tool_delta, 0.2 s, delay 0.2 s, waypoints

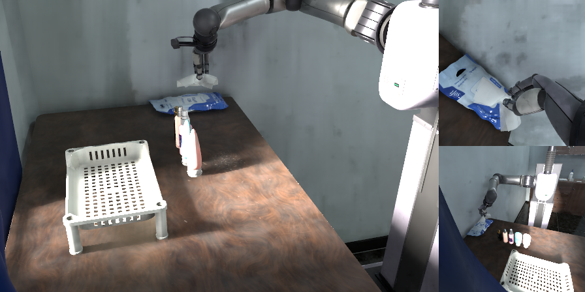R -58 436 1274, 0 100 -1, -14 1 99, 0, tips 13 36 103, 17 48 104, 3 48 104, -10 45 103. Camera 1325, 0 46 89, 100 0 0

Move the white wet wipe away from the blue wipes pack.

R478452498500500481500t501507497i500494498m500500500r500500500
